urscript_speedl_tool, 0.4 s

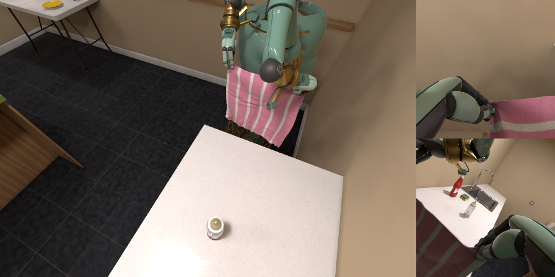R 80 411 603, 13 96 -24, -38 -17 -91, 0, tips 12 35 106, 19 41 105, 3 41 107. L 297 416 472, 28 81 51, -96 26 13, 0, tips 17 -42 102, 14 -50 107, 4 -38 102. Camera 714, 0 82 57, 100 0 0

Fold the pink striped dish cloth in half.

speedl(in_tool([-0.026, 0.010, 0.111, -0.02, -0.02, -0.01]), a=5) # right
rq_move(255) # right
set_thumb([0.000, 0.000, 0.000]) # right
set_index([0.000, 0.000, 0.000]) # right
set_middle([0.000, 0.000, 0.000]) # right
speedl(in_tool([0.076, 0.042, 0.069, 0.01, 0.03, -0.02]), a=5) # left
rq_move(254) # left
set_thumb([0.000, 0.000, 0.000]) # left
set_index([0.000, 0.000, 0.000]) # left
set_middle([0.000, 0.000, 0.000]) # left
